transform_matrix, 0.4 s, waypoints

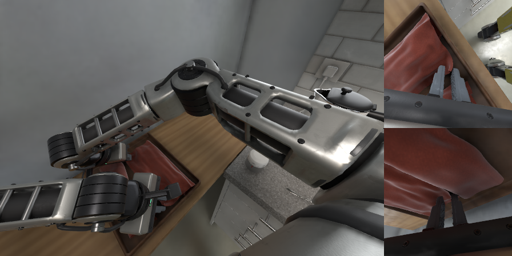R 455 81 29, 41 -26 -88, 27 95 -16, 14. L 268 -1 26, 14 -31 -94, -87 42 -27, 14. Base. Head -22 45. Camera 115 -31 448, 66 -27 -71, -37 -93 0
right matrix: -0.872 0.275 0.405 0.455 0.176 0.948 -0.264 0.081 -0.457 -0.159 -0.875 0.029; gripper: 0.014
left matrix: -0.474 -0.869 0.140 0.268 -0.854 0.416 -0.312 -0.001 0.213 -0.267 -0.940 0.026; gripper: 0.014
base: 0.000 0.000 0.000
head: -0.384 0.785

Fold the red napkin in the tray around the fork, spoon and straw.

right matrix: -0.881 0.255 0.398 0.454 0.167 0.955 -0.244 0.081 -0.443 -0.149 -0.884 0.046
left matrix: -0.492 -0.862 0.124 0.266 -0.851 0.445 -0.279 -0.001 0.185 -0.243 -0.952 0.045
head: -0.383 0.785
